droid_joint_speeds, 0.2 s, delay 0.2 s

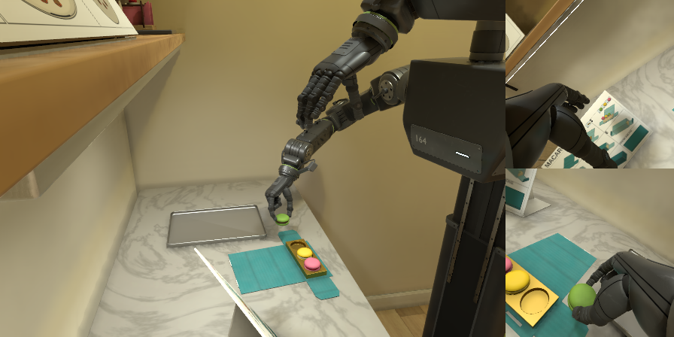R joints -12 65 -15 123 48 -41 40, 405 -255 901, -4 34 -94, 99 10 0, 22, tips 13 15 105, 13 61 105, 5 38 53, -9 35 47, -18 35 43. L joints 132 40 -101 112 90 -81 72, 485 107 1282, 0 0 -100, -100 0 0, 81, tips 13 10 103, 18 -89 104, 3 -90 105, -11 -90 102, -24 -88 86. Torso joints 802. Base. Camera 768 563 1408, -30 -88 -37, -94 33 -2

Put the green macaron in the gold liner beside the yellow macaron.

[0.00, -0.05, -0.02, 0.04, -0.08, -0.05, 0.04, 0.92, 0.000, 0.000, 0.000, 0.000, 0.000, 0.000, 0.000, 0.000, 0.000, 0.000, 0.000, 0.000, 0.000, 0.000, 0.000, 0.00, 0.00, 0.00, 0.00, 0.00, 0.00, 0.00, 0.00, 0.000, 0.000, 0.000, 0.000, 0.000, 0.000, 0.000, 0.000, 0.000, 0.000, 0.000, 0.000, 0.000, 0.000, 0.000, 0.000, 0.000, 0.000, 0.00]
